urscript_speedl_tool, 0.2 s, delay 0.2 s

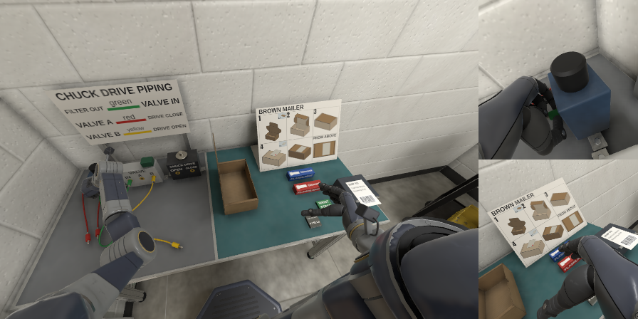R 226 462 257, -59 60 53, 66 -2 75, 96, tips 15 -12 123, 21 106 124, 4 106 125, -13 107 122, -28 104 102. L -585 637 406, -16 95 28, 97 10 23, 1, tips 16 -35 105, 18 -57 107, 7 -46 63, -10 -44 56, -22 -42 51. Base. Camera 675, 0 74 67, 100 0 0

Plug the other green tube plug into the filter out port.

speedl(in_tool([0.001, 0.000, 0.001, 0.00, 0.00, 0.00]), a=5) # right
rq_move(0) # right
set_thumb([0.000, 0.000, 0.000]) # right
set_index([0.000, 0.000, 0.000]) # right
set_middle([0.000, 0.000, 0.000]) # right
set_ring([0.000, 0.000, 0.000]) # right
set_little([0.000, 0.000, 0.000]) # right
speedl(in_tool([-0.026, -0.002, -0.010, 0.00, 0.00, 0.00]), a=5) # left
rq_move(255) # left
set_thumb([0.000, 0.000, 0.000]) # left
set_index([0.000, 0.000, 0.000]) # left
set_middle([0.000, 0.000, 0.000]) # left
set_ring([0.000, 0.000, 0.000]) # left
set_little([0.000, 0.000, 0.000]) # left
set_base([0.001, 0.000, -0.01])
